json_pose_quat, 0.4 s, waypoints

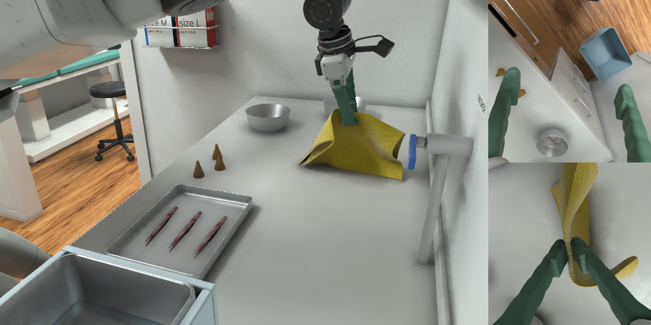R 795 -325 1026, 33 3 -95, -70 -66 -26, 5. L 355 19 1186, 0 0 -100, 0 100 0, 124. Camera 270 -977 1318, 35 83 -44, 92 -40 -3
{"right": {"position": [0.795, -0.325, 1.026], "rotation": [0.080, -0.901, 0.402, -0.145], "gripper": 0.005}, "left": {"position": [0.355, 0.019, 1.186], "rotation": [0.001, 0.000, -1.000, 0.001], "gripper": 0.124}}

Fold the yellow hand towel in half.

{"right": {"position": [0.759, -0.361, 1.026], "rotation": [0.197, -0.869, 0.414, -0.187], "gripper": 0.000}, "left": {"rotation": [0.000, 0.000, -1.000, 0.000]}}
